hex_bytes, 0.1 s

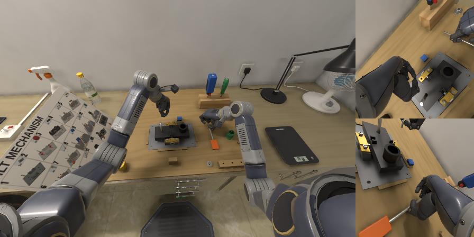R 163 574 425, -2 100 -1, -67 0 74, 11, tips 18 29 106, 17 66 108, 6 44 74, -10 40 66, -21 39 60. L -61 499 437, 7 93 -35, -25 -32 -91, 0, tips 16 -36 107, 19 -54 108, 6 -44 65, -10 -42 58, -22 -41 53. Base. Head -4 50. Camera 619, 0 77 64, 100 0 0

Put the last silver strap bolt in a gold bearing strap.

800800800800800800E3F8008008008008008008008008008008008008008008007E77C989880980D7D9FFF80080080080080080080180080C7FF802813800800800800800800800800
